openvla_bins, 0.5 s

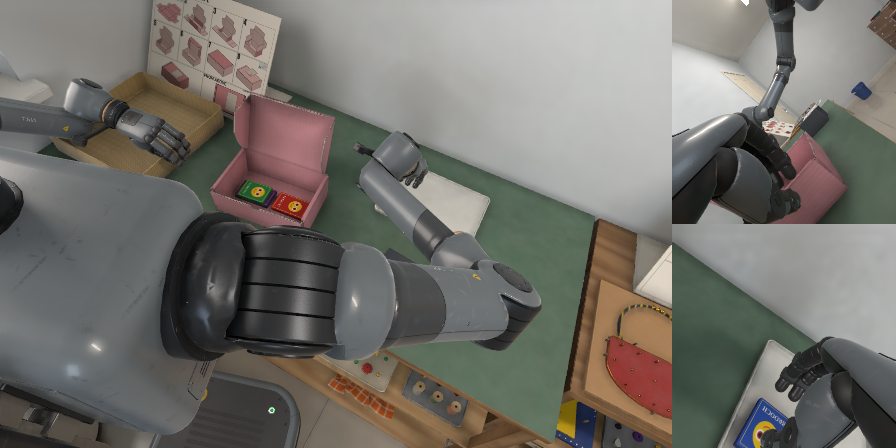R 154 -95 957, -7 58 81, 59 -63 50, 41, tips 17 18 124, 26 75 125, 6 76 125, -15 76 121. L -370 -149 894, 54 55 63, -74 -4 67, 10, tips 17 -34 124, 25 -60 124, 6 -60 124, -14 -60 121. Base. Camera 773, 7 -58 -81

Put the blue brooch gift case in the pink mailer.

128 131 132 128 128 128 191 128 117 128 129 139 128 128 138 128 127 138 128 128 128 128 128 128 128 27 128 128 128 128 128 128 128 128 128 128 128 128 128 128 128
